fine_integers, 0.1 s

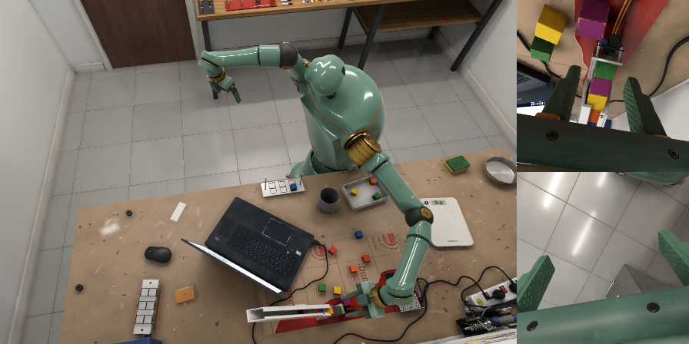R 506 -266 1023, -28 0 -96, -41 91 12, 110. L 472 684 834, 59 -19 -79, 29 96 -1, 46. Base. Camera 839 718 2036, -23 -47 -85, -90 44 0
50578,-26553,102281,6232,-27906,-860,11000,47240,68387,83446,3599,24552,-1388,4576,0,0,0

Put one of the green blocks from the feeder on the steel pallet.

50544,-26567,102277,6232,-27904,-864,11000,47686,68305,82672,3552,24522,-1295,4576,-10,-2,-1
